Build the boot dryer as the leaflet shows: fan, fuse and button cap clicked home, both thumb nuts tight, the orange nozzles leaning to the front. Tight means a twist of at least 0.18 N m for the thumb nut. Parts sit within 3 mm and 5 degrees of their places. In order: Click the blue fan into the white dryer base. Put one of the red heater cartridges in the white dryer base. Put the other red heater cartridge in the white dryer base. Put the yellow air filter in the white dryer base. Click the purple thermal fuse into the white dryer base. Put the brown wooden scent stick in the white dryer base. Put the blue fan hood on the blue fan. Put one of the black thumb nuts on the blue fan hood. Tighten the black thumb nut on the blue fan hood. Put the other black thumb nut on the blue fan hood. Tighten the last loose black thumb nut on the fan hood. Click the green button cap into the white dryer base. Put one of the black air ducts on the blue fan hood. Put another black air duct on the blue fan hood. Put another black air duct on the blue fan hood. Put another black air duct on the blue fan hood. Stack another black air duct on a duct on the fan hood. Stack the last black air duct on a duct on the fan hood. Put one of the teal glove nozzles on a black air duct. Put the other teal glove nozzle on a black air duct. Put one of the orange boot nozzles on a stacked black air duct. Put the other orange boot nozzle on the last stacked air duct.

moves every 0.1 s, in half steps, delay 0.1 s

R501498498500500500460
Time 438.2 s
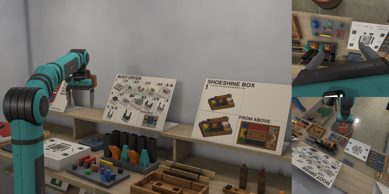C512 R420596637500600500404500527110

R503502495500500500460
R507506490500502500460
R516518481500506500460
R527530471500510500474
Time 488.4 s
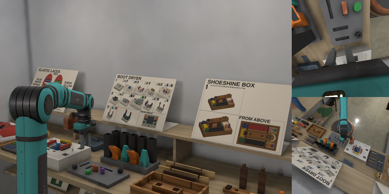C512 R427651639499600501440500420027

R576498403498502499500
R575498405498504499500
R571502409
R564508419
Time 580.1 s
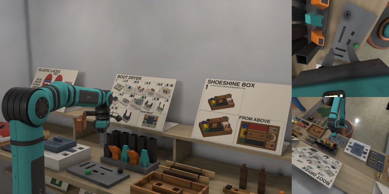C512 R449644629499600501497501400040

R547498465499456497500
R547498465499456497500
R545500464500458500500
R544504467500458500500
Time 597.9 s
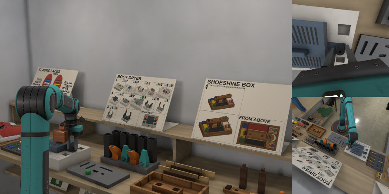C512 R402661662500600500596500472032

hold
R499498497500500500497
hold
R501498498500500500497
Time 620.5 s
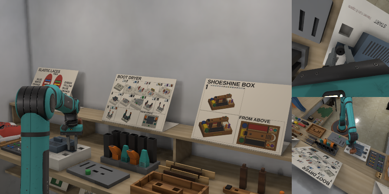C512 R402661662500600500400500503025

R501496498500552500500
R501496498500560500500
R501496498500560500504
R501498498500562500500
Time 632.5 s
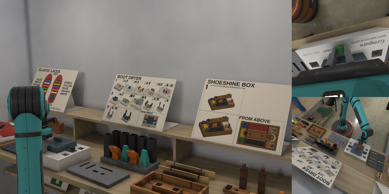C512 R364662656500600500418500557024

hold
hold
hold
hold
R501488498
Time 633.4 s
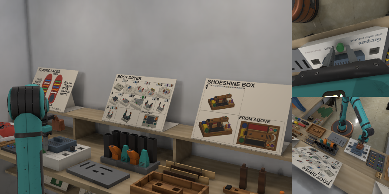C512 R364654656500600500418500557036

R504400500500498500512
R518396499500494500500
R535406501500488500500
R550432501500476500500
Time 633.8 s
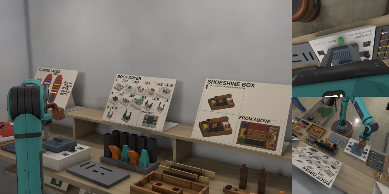C512 R367637657500600500416500554048

R561460502500466500500
R570482501500458500500
R578494503500458500500
R582496503500458500500
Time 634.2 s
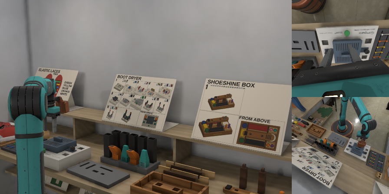C512 R378634657500600500406500534048

R584498504500458500500
R583498501500456500500
R583498501500456500500
R585498502500456500500
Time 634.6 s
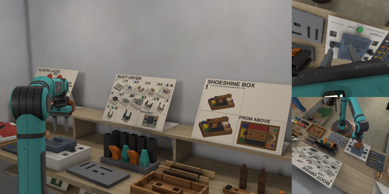C512 R392634658500600500400500508048

R584496504500458500500
R584498504501458498500
R584498504501458498500
R584498504501456498500
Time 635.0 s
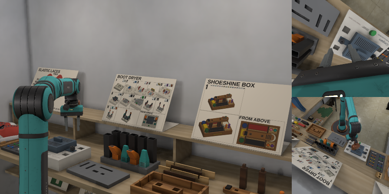C512 R407634659500600500402500482048

R584496504500456500500
R584496504500458500500
R585496502500458500500
R583498501500458500500
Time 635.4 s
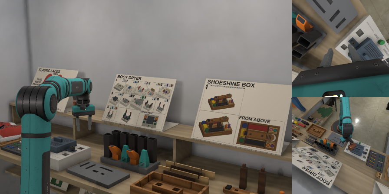C512 R424634660500600500412499453048

R583498501500458500500
R585498502501458498500
R585498502501458498500
R580500504501458498500
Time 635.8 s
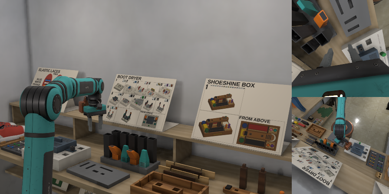C512 R437634661500600500425500434048

R572504502500460500500
R558514503500468500500
R544526500500476500500
R527542499
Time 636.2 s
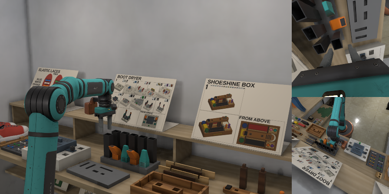C512 R448636661499600500440500420048

R512554499
R503560499
R501558498
R499546497
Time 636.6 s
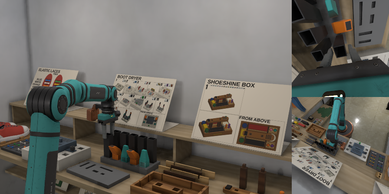C512 R450647662500600500442499419048

R499530497
R499514497
hold
hold
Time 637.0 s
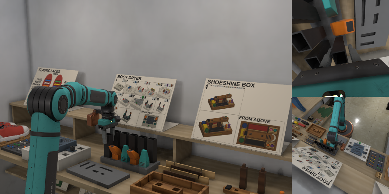C512 R450651661500600500442500419048

hold
R498498499500500500460
R498498499500500500460
R498498499500500500460
hold
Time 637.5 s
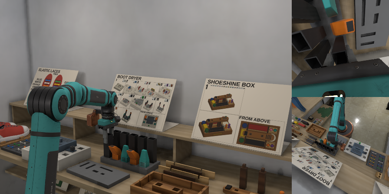C512 R450651662500600500442500419033

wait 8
R499490497
R499482497
R498470499
R498464499
R498456499
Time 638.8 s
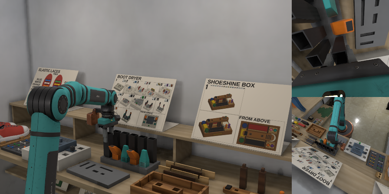C512 R450648662500600500442500419033

R498450499
R500432500
R496416500
R479404508
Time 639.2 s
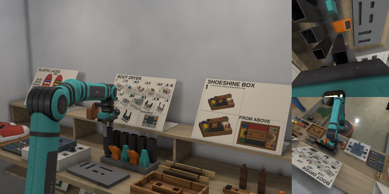C512 R450639662500600500442500419033

R456406519
R427430534
R407458545500498500500
R392482552
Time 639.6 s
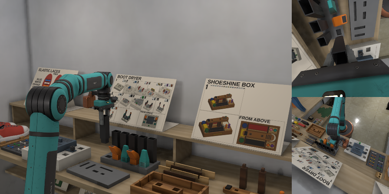C512 R441624666500600500442500419033

R387492554
R387496554
R387498554
R389498554
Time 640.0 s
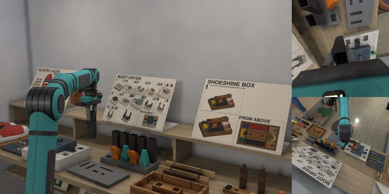C512 R422623676500600500442500418033

R389500554
R389498554
R389498554
R389498554
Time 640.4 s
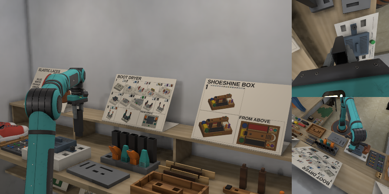C512 R402623686500600500442500418033

R389498554499498502500
R390496553
R390496553
R393498550
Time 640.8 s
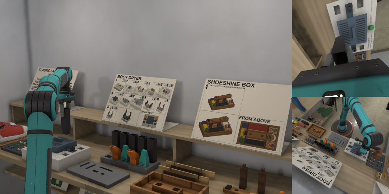C512 R382623696500600499443499418033

R401502547
R421516536
R444532525
R470548513
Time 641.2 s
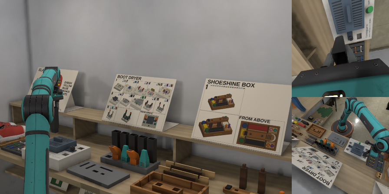C512 R365625704500600499443499418033

R487552505
R498544499
R501530498
R502514496
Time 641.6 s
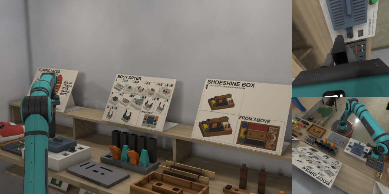C512 R362634705499600499443499418033

hold
hold
R501496498
hold
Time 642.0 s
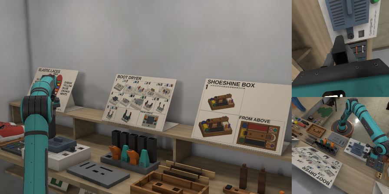C512 R362635705499600499443499418033

hold
hold
R503496497
R503494497
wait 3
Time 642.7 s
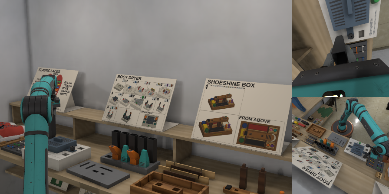C512 R363635705499600499443499418033

R503502499
R503506499
R503510499
R503512499
R503516499
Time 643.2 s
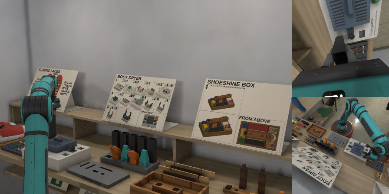C512 R363637705499600499443499418033

R501518498
R502518496501500498500
R502514496
hold
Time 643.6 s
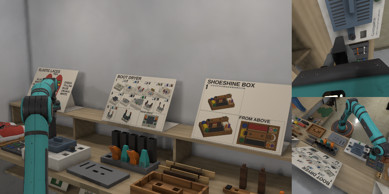C512 R363641706499600500443499418033

hold
hold
R501500498
R501504498
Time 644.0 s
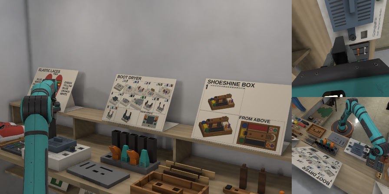C512 R363641706499600500443500418033

R501506498
R503506497
R503506497
R503506497
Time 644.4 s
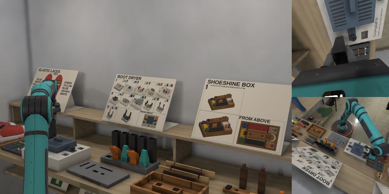C512 R363643706499600500443499418033

hold
hold
R502502496500500500515
hold
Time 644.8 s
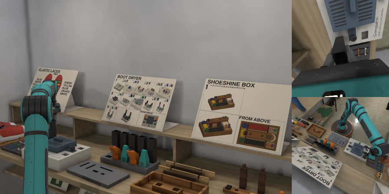C512 R363643706499600500443500418034

hold
R501496498
hold
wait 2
R501488498
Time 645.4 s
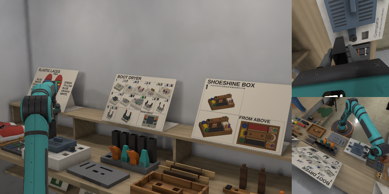C512 R363644705499600500443500418048

R501478498
R502460496
R504444495
R522430490
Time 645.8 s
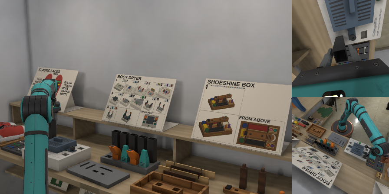C512 R363637705499600500443500418048

R542428486
R574448477
R598472468
R613492464
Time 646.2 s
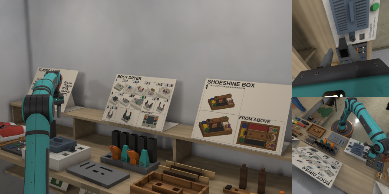C512 R376629702499600500443500418048

R619494462
R619496462
R620496461
R620498461
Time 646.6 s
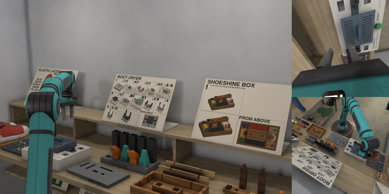C512 R397629695499600500443499418048

R620498461
R617498462
R617498462
R617496462
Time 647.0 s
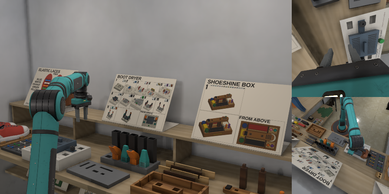C512 R417629689499600500443499418048

R618498460
R617498462
R617498462501502498500
R617498462
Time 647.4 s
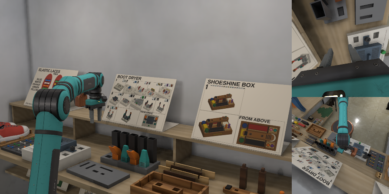C512 R436629683499600500443500418048

R614502463
R599512467499500497500
R581524473
R558540480
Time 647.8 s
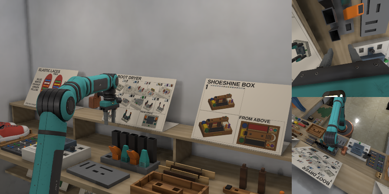C512 R455632677500600500442500418048

R537550486
R519558491
R507560494
R502562496
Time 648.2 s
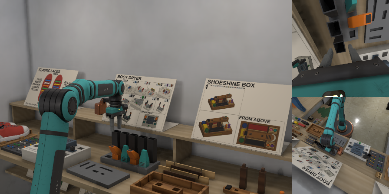C512 R459641676500600500442500418048

R502558496
R501546498
R501530498
R498514499
